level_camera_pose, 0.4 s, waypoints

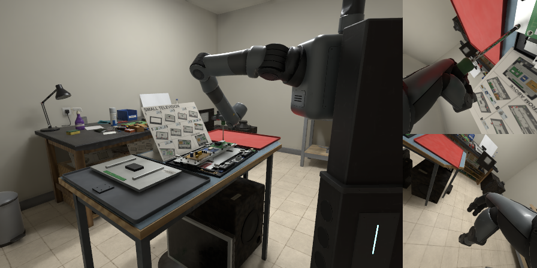R 983 186 1140, 0 100 0, -53 0 85, 63, tips 16 7 123, 27 86 125, 6 86 125, -16 86 121. L 66 192 1312, -90 14 41, -42 -15 -89, 0, tips 23 -35 95, 24 -40 69, 6 -39 67, -13 -37 59. Base. Camera 370, 0 22 98, 100 1 0
R746546535500600500447500585063t500500500i500500500m500500500r500500500 L517548578410514541458485411000t500500500i500500500m500500500r500500500 B500500500

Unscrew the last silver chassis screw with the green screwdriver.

R746547535500600500447500585062t500501500i500499500m500501500 L514548570401513493505485401000t500499499i500499497m500498495r500499498
